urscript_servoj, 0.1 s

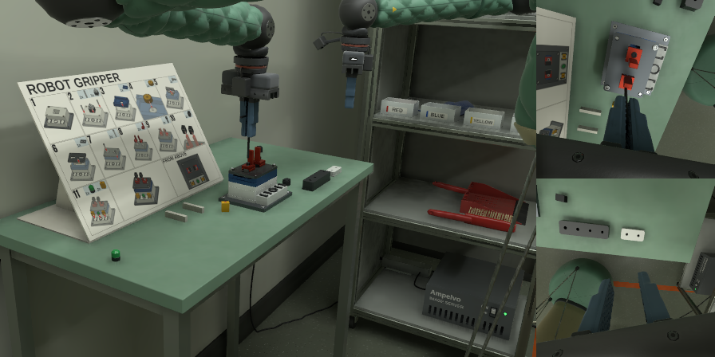R joints 83 37 -95 115 -100 84 36, 667 -54 991, 0 0 -100, 68 -73 0, 30. L joints 76 56 -91 118 76 -83 -3, 659 249 956, 0 0 -100, -92 -40 0, 3. Torso joints 776. Base. Camera -243 906 1224, 74 -59 -32, -61 -79 4
servoj([1.4473, 0.6377, -1.6644, 2.0006, -1.7445, 1.4575, 0.6307]) # right
rq_move(185) # right
servoj([1.3227, 0.9787, -1.5878, 2.0641, 1.3330, -1.4423, -0.0606]) # left
rq_move(247) # left
set_torso([0.776])
set_base([0.000, 0.000, 0.0000])

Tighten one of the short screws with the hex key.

servoj([1.3003, 0.9805, -1.5596, 2.0654, 1.3302, -1.4549, 0.4063]) # left
rq_move(255) # left
set_base([0.000, 0.000, -0.0004])
